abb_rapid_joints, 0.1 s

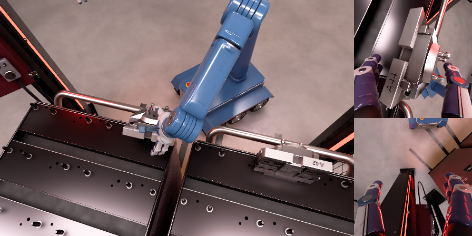R joints 134 0 61 0 -73 -90, 661 -225 189, 0 0 -100, 0 100 0, 126, tips 0 -75 146, 12 74 147, -12 74 147. L joints 117 37 44 17 -74 27, 652 456 83, 20 -49 -85, -44 -82 37, 126, tips 0 75 146, 12 -74 147, -12 -74 146. Torso joints 755. Camera 711 801 815, -17 -42 -89, -87 48 -6
T_ROB_R: MoveAbsJ [134.4,0.0,60.8,0.0,-72.6,-90.0], vmax, fine, tool0;
T_ROB_R: g_MoveTo 126.1;
T_ROB_R: Set_thumb [0.0,-74.9,145.6];
T_ROB_R: Set_index [11.5,73.6,146.7];
T_ROB_R: Set_middle [-11.5,73.6,146.7];
T_ROB_L: MoveAbsJ [116.7,37.1,43.8,17.0,-74.2,27.0], vmax, fine, tool0;
T_ROB_L: g_MoveTo 126.1;
T_ROB_L: Set_thumb [0.0,74.8,145.6];
T_ROB_L: Set_index [11.5,-74.1,146.6];
T_ROB_L: Set_middle [-11.5,-73.9,146.5];
Set_torso [755.0];

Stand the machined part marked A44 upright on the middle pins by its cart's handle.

T_ROB_R: MoveAbsJ [134.3,0.0,60.6,0.0,-72.8,-90.0], vmax, fine, tool0;
T_ROB_L: MoveAbsJ [113.0,36.2,41.4,20.4,-75.0,25.7], vmax, fine, tool0;
T_ROB_L: Set_thumb [0.0,75.0,145.5];
T_ROB_L: Set_index [11.5,-74.4,146.5];
T_ROB_L: Set_middle [-11.5,-74.2,146.4];
